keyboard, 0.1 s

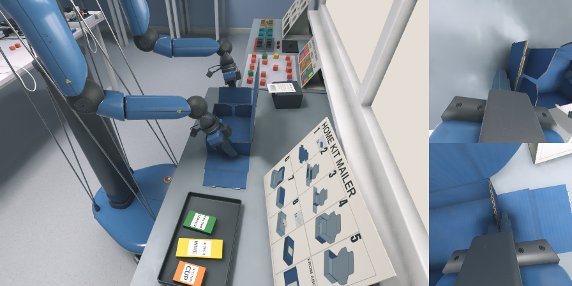R 38 655 668, 53 85 -7, -15 1 -99, 7. L 67 635 994, 21 90 -38, -12 -36 -93, 0. Base. Camera 675, -3 67 74, 100 4 0

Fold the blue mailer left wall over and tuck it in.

R> x7 L> a1 r12 s11 i5 l1
